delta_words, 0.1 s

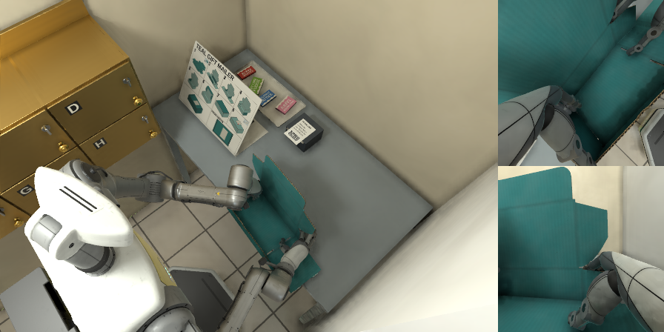R 134 1311 393, -7 67 74, 84 -36 40, 89, tips 12 12 135, 23 111 135, 6 124 134, -13 131 125. L -51 1272 522, -47 88 -6, -79 -45 -42, 101, tips 9 7 134, 25 -110 136, 7 -111 135, -7 -110 132. Base. Camera 2146, -2 89 46, 100 2 0

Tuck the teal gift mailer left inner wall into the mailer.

R down 13 near 4 tipnear 1 ccw 1 tipright 1 open 14t496472496i501501500m500499500r500501500 L away 4 tipaway 1 ccw 1 open 3t500502499i500498500m500499500r493497499 B500500500
